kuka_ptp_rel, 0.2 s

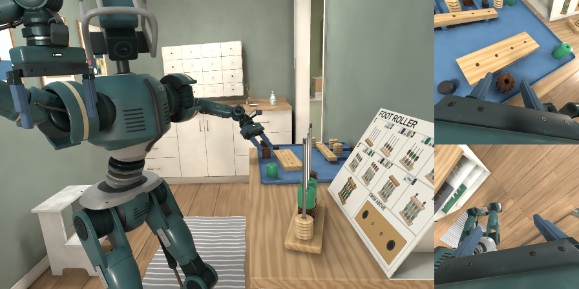R joints 17 120 20 122 -45 102 -142, 259 -326 346, 0 0 -100, 0 -100 0, 110. L joints 97 140 -113 112 -61 41 -59, 226 559 61, 72 -13 -68, -17 -99 0, 60. Torso joints 403. Base. Camera 807 -593 408, -57 78 -25, 81 58 -7

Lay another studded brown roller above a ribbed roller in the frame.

R: PTP_REL {A1 -0.03, A2 0.05, A3 0.04, A4 -0.05, A5 0.04, A6 0.02, A7 -0.02}
L: PTP_REL {A1 0.86, A2 -1.01, A3 -2.64, A4 -0.92, A5 -0.12, A6 -1.78, A7 -1.03}
